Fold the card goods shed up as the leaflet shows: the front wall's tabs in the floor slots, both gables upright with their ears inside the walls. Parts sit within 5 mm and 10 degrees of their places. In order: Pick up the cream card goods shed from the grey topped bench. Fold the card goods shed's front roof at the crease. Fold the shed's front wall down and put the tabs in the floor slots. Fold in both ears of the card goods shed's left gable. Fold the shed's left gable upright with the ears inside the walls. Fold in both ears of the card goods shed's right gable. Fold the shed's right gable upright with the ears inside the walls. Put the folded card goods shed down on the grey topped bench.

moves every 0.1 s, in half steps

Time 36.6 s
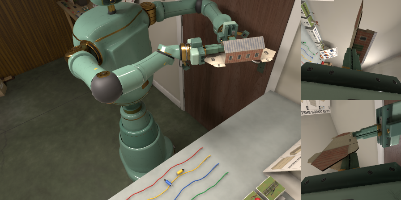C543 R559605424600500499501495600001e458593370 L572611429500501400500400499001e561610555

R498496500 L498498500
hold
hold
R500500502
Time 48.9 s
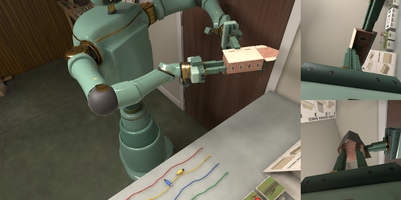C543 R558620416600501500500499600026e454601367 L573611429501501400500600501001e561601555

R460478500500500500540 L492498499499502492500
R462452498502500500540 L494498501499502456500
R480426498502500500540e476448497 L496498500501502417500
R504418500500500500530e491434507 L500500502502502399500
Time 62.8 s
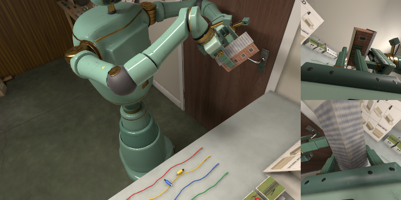C543 R561614417564577501500502400072e469594378 L572611431500500400436423500024e560612556

L497498549
L498498561
R495502492498496504500 L499498562500500498516
R492512477497492514500 L498498555
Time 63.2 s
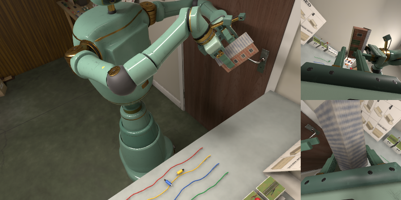C543 R560614415561579502502501400072e469594378 L572610444500500400435424499040e556614567

R490522459495490525500 L496498539500500500540
R487528449493488531500 L498500522500500500540
R484530443493488533500 L499500510500500500540
R482530444494488535500 L500498504500500500530
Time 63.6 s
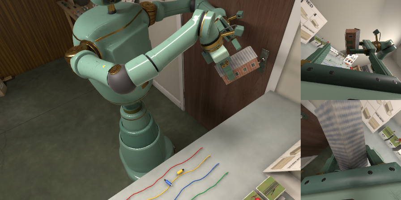C543 R557621404542591503511499401072e469593379 L572610448501501400435424499110e554614573

R482532446494488535500
R482534448494486535500
R483536452492486535500
R483542457491488533500
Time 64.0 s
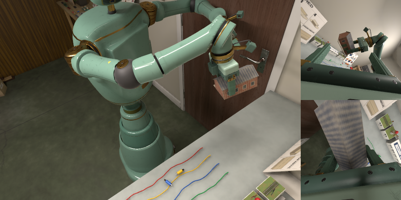C543 R553628393516599503522499403072e474592383 L572610448501501400435424499110e554614573

R484552463493488531500 L498500500
R487564467495490525500
R489578473496494517500
R490594481
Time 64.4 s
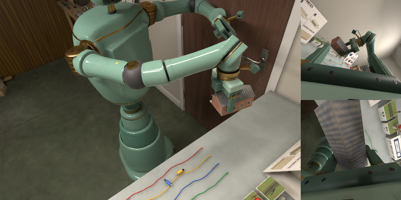C543 R550644387500600501529501404072e479597388 L572610448501501400435424499110e554614573

R493604493
R494604501
R495604509
R497604512
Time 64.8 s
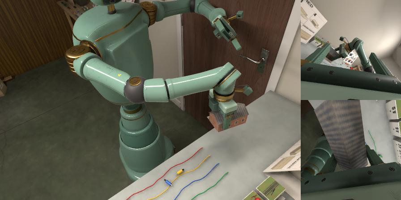C543 R549667388500600500529500404072e477611386 L572610448501501400435424499110e554614573

R497604510
R497606510
R495606511
R495604513e502548520
